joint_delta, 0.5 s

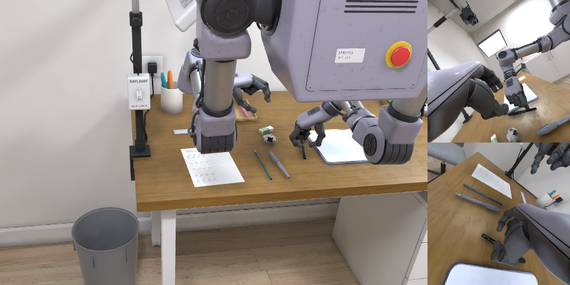R joints 2 -4 100 32 -91 -71, 408 -149 769, 0 0 -100, 26 97 0, 11, tips 16 28 108, 22 65 110, 5 44 75, -11 40 66, -27 38 60. L joints 13 -3 94 78 -96 -68, 441 7 912, -10 -67 -73, -4 74 -67, 36, tips 15 -21 124, 23 -72 125, 5 -72 125, -11 -40 66, -27 -38 60. Torso joints 566. Base. Camera -743 399 1479, 85 -18 -50, -18 -98 5

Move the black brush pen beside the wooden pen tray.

R503503455503537477501t500500500i500500499m500500500r500500500l500500500 Lt500501500i500501500m500500500r500500500l500500500
